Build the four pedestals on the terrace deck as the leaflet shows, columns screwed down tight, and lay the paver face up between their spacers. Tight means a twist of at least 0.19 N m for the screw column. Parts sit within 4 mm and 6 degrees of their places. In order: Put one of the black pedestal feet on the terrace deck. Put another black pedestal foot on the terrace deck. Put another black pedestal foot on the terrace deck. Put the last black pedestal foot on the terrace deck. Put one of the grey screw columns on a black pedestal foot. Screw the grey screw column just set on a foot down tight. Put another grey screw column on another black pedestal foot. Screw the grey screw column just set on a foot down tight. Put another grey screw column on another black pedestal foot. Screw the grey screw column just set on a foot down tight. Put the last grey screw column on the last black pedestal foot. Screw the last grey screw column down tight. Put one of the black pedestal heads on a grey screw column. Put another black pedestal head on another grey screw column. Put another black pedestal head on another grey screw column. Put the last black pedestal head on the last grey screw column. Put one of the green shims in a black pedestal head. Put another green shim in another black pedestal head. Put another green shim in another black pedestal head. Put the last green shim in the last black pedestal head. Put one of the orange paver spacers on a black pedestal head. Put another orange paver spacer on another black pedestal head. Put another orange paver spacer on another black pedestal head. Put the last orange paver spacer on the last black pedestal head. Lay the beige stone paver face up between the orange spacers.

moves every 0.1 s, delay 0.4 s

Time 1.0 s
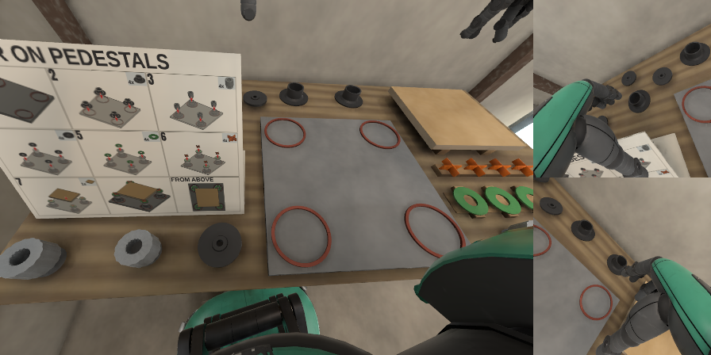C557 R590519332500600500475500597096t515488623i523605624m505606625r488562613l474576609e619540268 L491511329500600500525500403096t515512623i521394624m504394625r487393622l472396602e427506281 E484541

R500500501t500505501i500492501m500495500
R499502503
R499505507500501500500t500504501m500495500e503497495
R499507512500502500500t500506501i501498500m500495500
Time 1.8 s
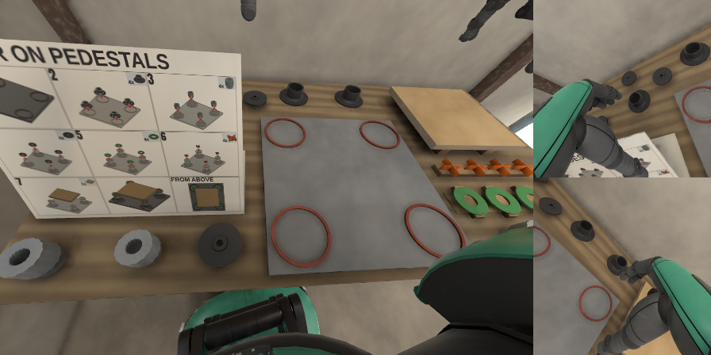C557 R590520334500600500475500597092t515492624i523597625m506601625r490540566l478539560e620539268 L491511329500600500525500403096t515512623i521394624m504394625r487393622l472396602e427506281 E484541

R499519533501504500500t500515501i499493501m500492500r500500497l501500498
R498519534501504500500t500501500i499500500m500498500r500500501l501500500
R497519534501505500500t500493499i500505500m500503500
R498519534501505500500t500489498i501506499
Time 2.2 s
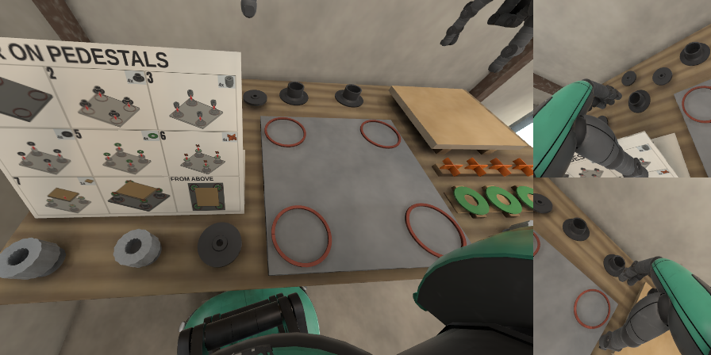C557 R589525343500600499479501598080t515500626i524594626m506597626r490540566l478539559e621536267 L491511329500600500525500403096t515512623i521394624m504394625r487393622l472396602e428505281 E484541

R498518533501505500500l500500501
R498518532501504500500
R498519533501504501500
R499519534501505501500
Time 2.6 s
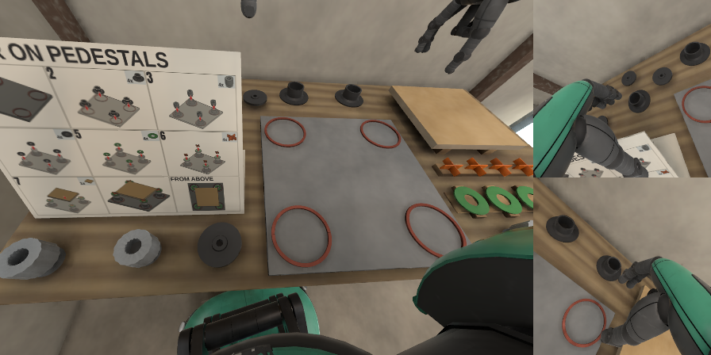C557 R589533357500600499485501599075t515503626i523593626m506594626r490540566l479539559e622526266 L491511329500600500525500403096t515512623i521394624m504394625r487393622l472396602e427505281 E484541

R499518534502505500500
R498519534502504500500
R497519534501504500500
R498520534501504500500
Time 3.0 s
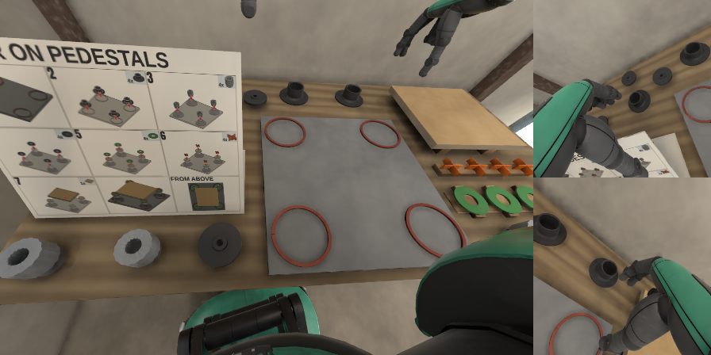C557 R588542371500600499492501600084t515498624i524596625m506597626r490541566l479539560e618507269 L491511329500600500525500403096t515512623i521394624m504394625r487393622l472396602e428505281 E484541

R498520534501505501500
R499520532501505501500
R499521531501504500500
R499522530501503500500
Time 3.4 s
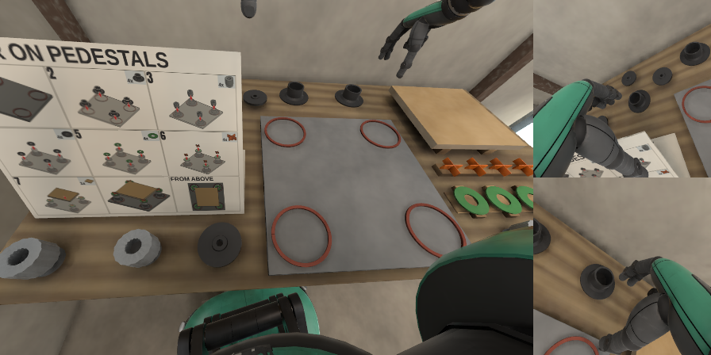C557 R588550386500600499498501600084t515497624i524596625m506597626r490541566l479539560e608499280 L491511329500600500525500403096t515512623i521394624m504394625r487393622l472396602e427505281 E484541

R499523526501503500500
R498524522
R498522518501502500500
R499518514501502500500
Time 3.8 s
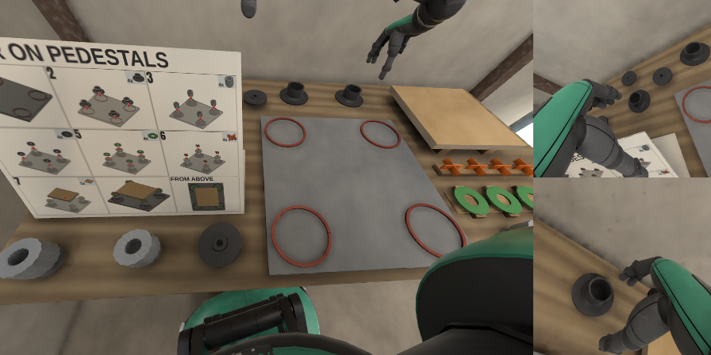C557 R587559400500600499504501600084t515497624i524596625m506597626r490541566l479539560e598501293 L491511329500600500525500403096t515512623i521394624m504394625r487393622l472396602e428505281 E484541

R500512509
R500507505
R500503503
R500501501
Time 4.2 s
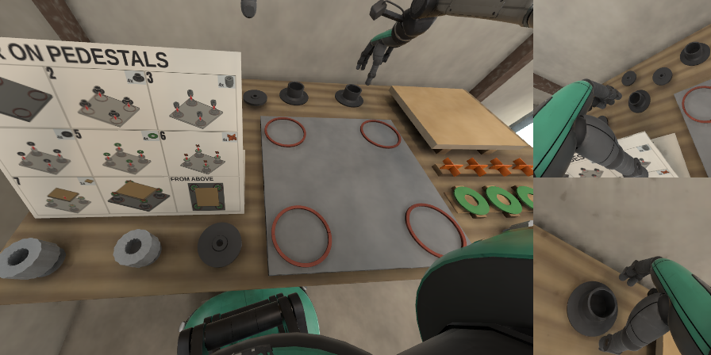C557 R587569409500600499508501600084t515497624i524596625m506597626r490541566l479539560e589508302 L491511329500600500525500403096t515512623i521394624m504394625r487393622l472396602e427505281 E484541

hold
hold
hold
hold
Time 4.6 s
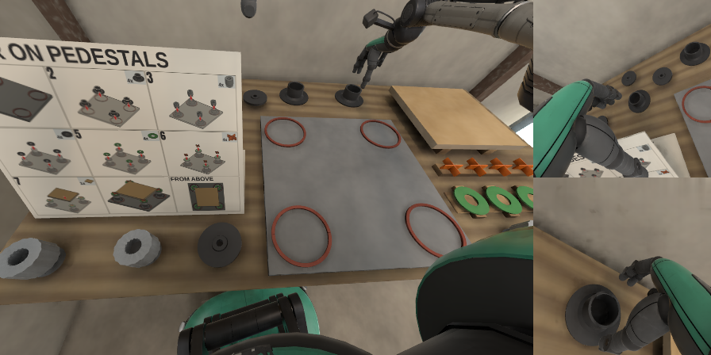C557 R587573413500600500509500600084t515497624i524596625m506597626r490541566l479539560e586512305 L491511329500600500525500403096t515512623i521394624m504394625r487393622l472396602e428505281 E484541

R500501500
R499504500
R499509500
R499513500
R499517500
R499519500
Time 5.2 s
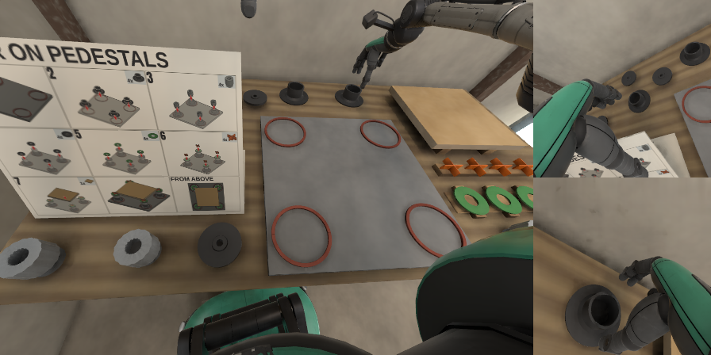C557 R587573413500600500509500600084t515497624i524596625m506597626r490541566l479539560e586512305 L491511329500600500525500403096t515512623i521394624m504394625r487393622l472396602e428505281 E484541

R500518500
R500515500
R500510500
R500505500
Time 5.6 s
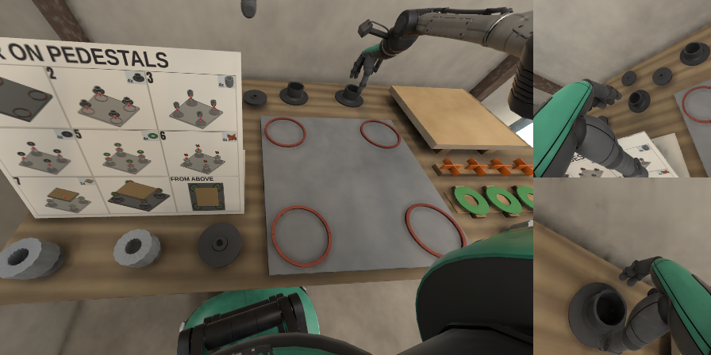C557 R586579413500600500509500600084t515497624i524596625m506597626r490541566l479539560e585514306 L491511329500600500525500403096t515512623i521394624m504394625r487393622l472396602e428505281 E484541

hold
R500500500
hold
hold
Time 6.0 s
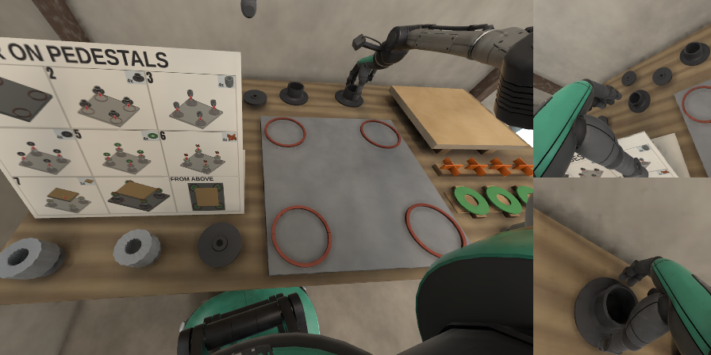C557 R586585413500600500509500600084t515497624i524596625m506597626r490541566l479539560e585518306 L491511329500600500525500403096t515512623i521394624m504394625r487393622l472396602e428505281 E484541

Rt500503500i500497500m500498500
Rt500506500i500495500m500496500
Rm500496500
Rt500505500i500495500m500495500
Rt500505500i500495500m500495500
Rt500505500i500495500m500495500
Rt500505500i500495500m500495500
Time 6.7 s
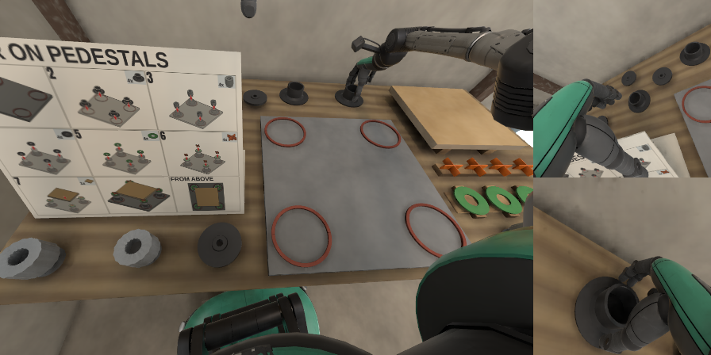C557 R586586413500600500509500600079t515500624i524593625m506595626r490541566l479539560e585518307 L491511329500600500525500403096t515512623i521394624m504394625r487393622l472396602e428505281 E484541

Rt500505500i500495500m500495500
Rt500505500i500495500m500495500
Rt500504500i500495500m500495500
Rt500504500i500495500m500495500
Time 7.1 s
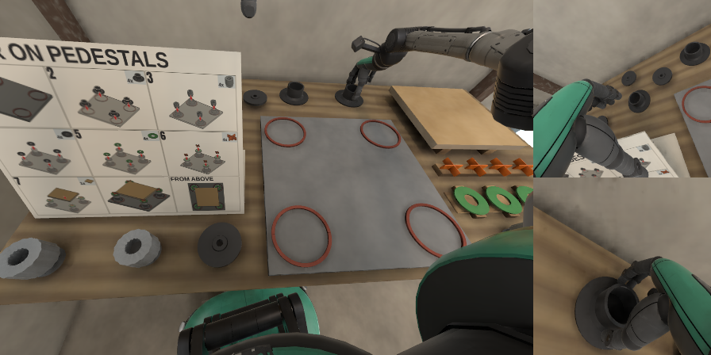C557 R586586413500600500509500600066t515507624i524587625m506589626r490541566l479539560e585518307 L491511329500600500525500403096t515512623i521394624m504394625r487393622l472396602e428505281 E484541

Rt500499500i500501500m500498500
Rt500512499i499495500m500495499r500500498l500500499
Rt501525496i499489499m500490497r500500497l500500497
Rt502535492i498483497m500485495l501500497
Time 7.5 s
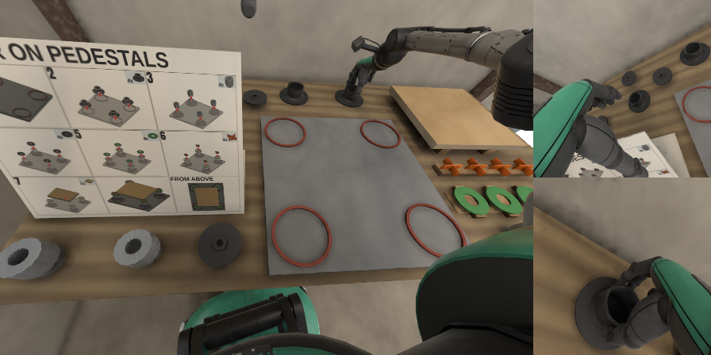C557 R586586413500600500509500600056t515511624i524582625m506583626r490541566l479539560e585518307 L491511329500600500525500403096t515512623i521394624m504394625r487393622l472396602e428505281 E484541

Rt503533492m500484496r500500497
Rt503534492i498482497m500482496r500500497l501501497
hold
Rr500500497l500500498
Rr500500497l500500498
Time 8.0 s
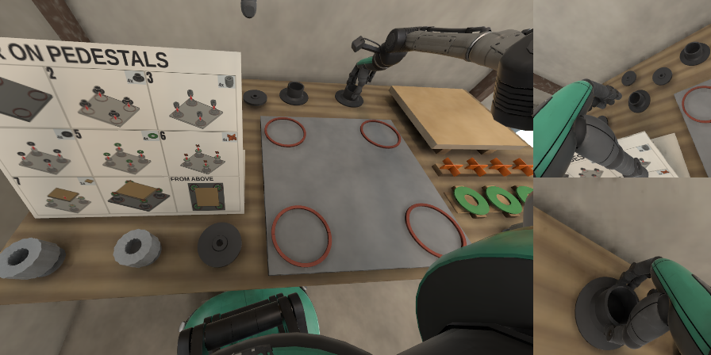C557 R586586413500600500509500600051t515514624i524580625m506581625r490541564l479539557e585518307 L491511329500600500525500403096t515512623i521394624m504394625r487393622l472396602e428505281 E484541

R500496499
R500493499r499501497l500501498
R500487499
R501482498
